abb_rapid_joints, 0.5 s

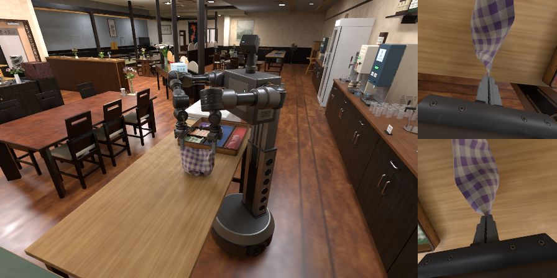R joints 96 4 -111 95 -69 4 42, 493 -43 205, 1 0 -100, 66 75 0, 2. L joints 97 7 -111 134 -70 -9 162, 335 94 213, 0 0 -100, -78 -62 0, 2. Torso joints 858. Base. Camera 841 1081 841, -38 -81 -45, -90 43 0
T_ROB_R: MoveAbsJ [95.9,4.4,-111.2,94.7,-68.8,3.9,41.5], vmax, fine, tool0;
T_ROB_R: g_MoveTo 2.0;
T_ROB_L: MoveAbsJ [97.4,7.4,-111.4,133.7,-70.1,-8.7,162.1], vmax, fine, tool0;
T_ROB_L: g_MoveTo 1.9;
Set_torso [858.4];
Set_base [0.0,0.0,0.0];

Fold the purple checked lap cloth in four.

T_ROB_R: MoveAbsJ [100.2,9.4,-109.9,104.7,-70.0,5.1,51.3], vmax, fine, tool0;
T_ROB_R: g_MoveTo 0.0;
T_ROB_L: MoveAbsJ [104.1,5.0,-111.1,137.5,-66.2,-4.7,166.4], vmax, fine, tool0;
T_ROB_L: g_MoveTo 5.6;
Set_torso [860.4];
